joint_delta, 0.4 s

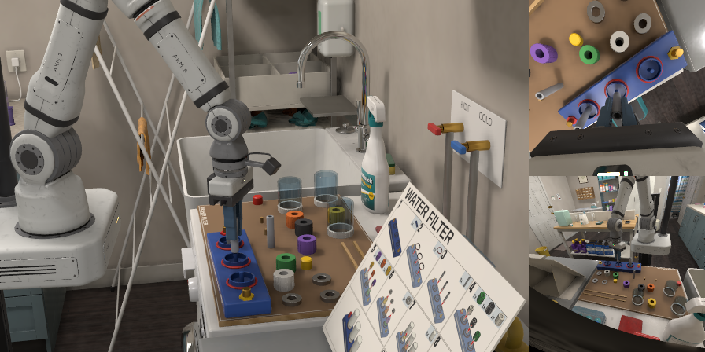R joints 21 18 127 0 35 2, 437 -145 109, 0 0 -100, -39 -92 0, 15. Torso joints 525. Base. Camera 450 -1549 708, 3 94 -33, 100 -5 -3

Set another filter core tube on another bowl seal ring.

R499513501500486501485 B500500500
